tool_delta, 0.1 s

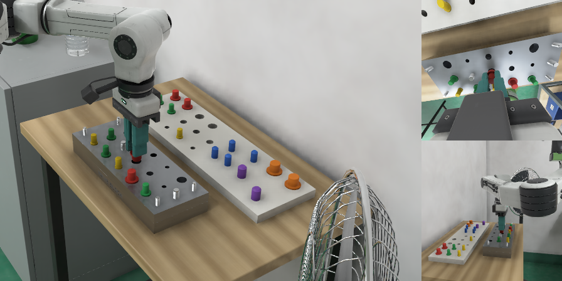R -110 680 1040, 0 100 0, 59 0 -81, 15. Base. Camera 1560, 3 54 84, 100 -5 0

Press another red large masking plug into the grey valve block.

R499501504500500500485 B500500500
